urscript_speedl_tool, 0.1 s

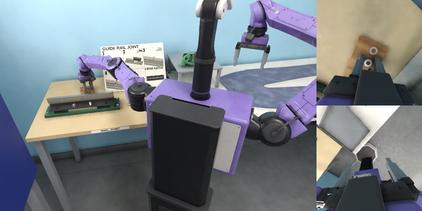R 373 359 832, 0 100 0, 91 0 -42, 94. L -481 705 1263, -12 98 18, 83 0 57, 33. Base. Camera 1527, -1 56 83, 100 1 0

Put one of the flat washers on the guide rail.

speedl(in_tool([0.000, 0.000, 0.000, 0.00, 0.00, 0.00]), a=5) # right
rq_move(0) # right
speedl(in_tool([0.000, 0.000, 0.000, -0.02, -0.03, -0.01]), a=5) # left
rq_move(255) # left
set_base([0.000, 0.000, 0.00])
